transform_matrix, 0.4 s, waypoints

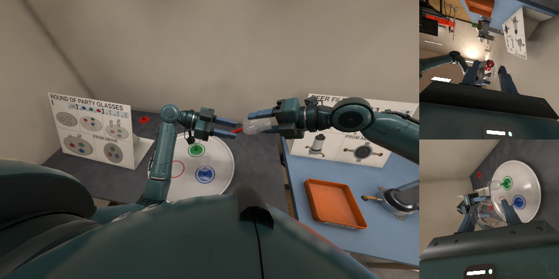R 456 -50 302, 28 80 -53, 5 -57 -82, 53. L 445 19 267, 8 -98 -18, 100 8 0, 44. Base. Camera 105 18 601, 64 15 -76, 23 -97 0
right matrix: 0.959 0.051 0.279 0.456 -0.203 -0.567 0.798 -0.050 0.199 -0.822 -0.534 0.302; gripper: 0.053
left matrix: -0.015 0.996 0.083 0.445 0.175 0.084 -0.981 0.019 -0.985 0.000 -0.175 0.267; gripper: 0.044
base: 0.000 0.000 0.000

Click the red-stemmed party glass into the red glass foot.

right matrix: 0.958 0.044 0.285 0.460 -0.205 -0.590 0.781 -0.055 0.202 -0.806 -0.556 0.302; gripper: 0.045
left matrix: -0.026 0.988 0.152 0.439 0.173 0.154 -0.973 0.059 -0.985 0.001 -0.175 0.278
